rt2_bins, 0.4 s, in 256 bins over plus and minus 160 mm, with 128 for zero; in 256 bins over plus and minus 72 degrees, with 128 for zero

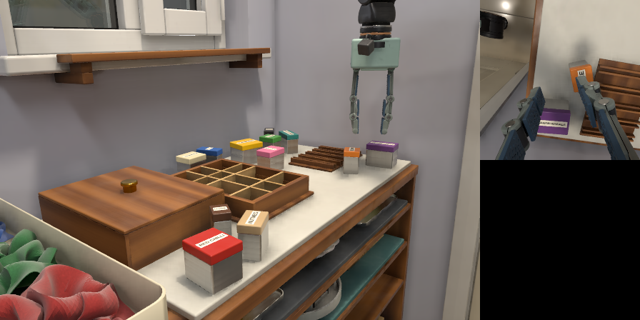R 448 -183 910, 0 0 -100, 91 42 0, 47. Camera 112 670 1080, 62 -74 -27, -77 -64 -3

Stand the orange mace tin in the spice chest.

0 153 132 111 128 128 123 168
